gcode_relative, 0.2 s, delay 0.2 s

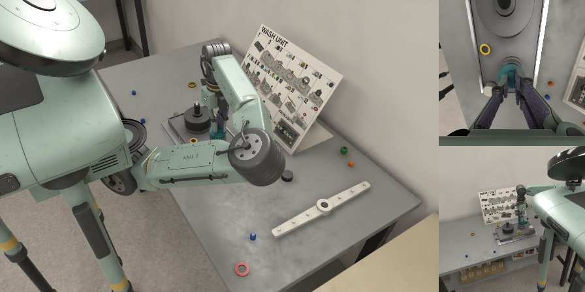R 545 92 116, 0 0 -100, 100 0 0, 11. Base. Camera 134 -634 824, 36 63 -69, 87 -50 0

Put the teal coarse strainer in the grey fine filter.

G91 G1 X0.0 Y0.2 Z-4.8 A0.0 B0.0 C0.0 S6.1
